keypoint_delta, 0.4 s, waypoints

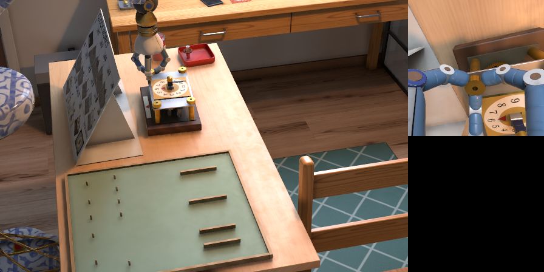R -183 1098 1811, 0 100 0, 84 0 -54, 18, tips 0 -18 131, 15 7 131, -15 8 131. Base. Camera 1183, -1 59 80, 100 2 0

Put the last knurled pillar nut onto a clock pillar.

R499500498532501502469501497t500507496i490497494m510493493 B500500500
